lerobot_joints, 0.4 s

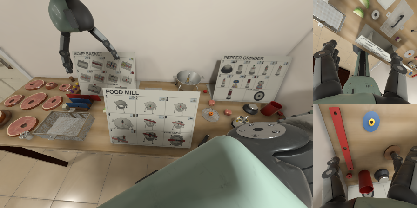R joints 39 126 -93 73 -52 46 -15, 19 -792 84, 6 11 -99, 44 89 13, 126, tips 0 -75 145, 23 103 129, 0 74 146, -23 103 129. L joints 148 -6 -127 67 -83 68 -123, 519 -2 395, 0 0 -100, 0 -100 0, 126, tips 0 76 145, 23 -74 147, 0 -74 147, -23 -74 147. Torso joints 706. Base. Camera 121 -39 568, 57 -29 -77, -45 -89 0
{"right_j1.pos": 39.2, "right_j2.pos": 125.7, "right_j3.pos": -93.0, "right_j4.pos": 72.5, "right_j5.pos": -52.4, "right_j6.pos": 46.2, "right_j7.pos": -14.6, "right_grip.pos": 100, "right_thumb_x.pos": 0.0, "right_thumb_y.pos": -75.2, "right_thumb_z.pos": 144.8, "right_index_x.pos": 23.0, "right_index_y.pos": 102.5, "right_index_z.pos": 129.3, "right_middle_x.pos": 0.0, "right_middle_y.pos": 73.7, "right_middle_z.pos": 146.5, "right_ring_x.pos": -23.0, "right_ring_y.pos": 102.6, "right_ring_z.pos": 129.2, "left_j1.pos": 147.8, "left_j2.pos": -6.3, "left_j3.pos": -127.3, "left_j4.pos": 67.4, "left_j5.pos": -83.2, "left_j6.pos": 68.3, "left_j7.pos": -123.0, "left_grip.pos": 100, "left_thumb_x.pos": 0.0, "left_thumb_y.pos": 75.7, "left_thumb_z.pos": 144.9, "left_index_x.pos": 23.0, "left_index_y.pos": -74.1, "left_index_z.pos": 146.5, "left_middle_x.pos": 0.0, "left_middle_y.pos": -74.1, "left_middle_z.pos": 146.5, "left_ring_x.pos": -23.0, "left_ring_y.pos": -74.1, "left_ring_z.pos": 146.5, "t1.pos": 705.6, "forward.pos": 0.0, "left.pos": 0.0, "turn_left.pos": 0.0}

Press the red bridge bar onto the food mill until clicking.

{"right_j1.pos": 41.7, "right_j2.pos": 123.8, "right_j3.pos": -97.2, "right_j4.pos": 70.5, "right_j5.pos": -50.1, "right_j6.pos": 45.4, "right_j7.pos": -14.7, "right_grip.pos": 100, "right_thumb_x.pos": 0.0, "right_thumb_y.pos": -75.1, "right_thumb_z.pos": 145.4, "right_index_x.pos": 23.0, "right_index_y.pos": 102.9, "right_index_z.pos": 129.1, "right_middle_x.pos": 0.0, "right_middle_y.pos": 73.9, "right_middle_z.pos": 146.7, "right_ring_x.pos": -23.0, "right_ring_y.pos": 103.0, "right_ring_z.pos": 129.1, "left_j1.pos": 147.8, "left_j2.pos": -6.3, "left_j3.pos": -127.3, "left_j4.pos": 67.5, "left_j5.pos": -83.2, "left_j6.pos": 68.3, "left_j7.pos": -123.0, "left_grip.pos": 100, "left_thumb_x.pos": 0.0, "left_thumb_y.pos": 75.7, "left_thumb_z.pos": 144.9, "left_index_x.pos": 23.0, "left_index_y.pos": -74.1, "left_index_z.pos": 146.5, "left_middle_x.pos": 0.0, "left_middle_y.pos": -74.1, "left_middle_z.pos": 146.5, "left_ring_x.pos": -23.0, "left_ring_y.pos": -74.1, "left_ring_z.pos": 146.5, "t1.pos": 705.7, "forward.pos": 0.0, "left.pos": 0.0, "turn_left.pos": 0.0}
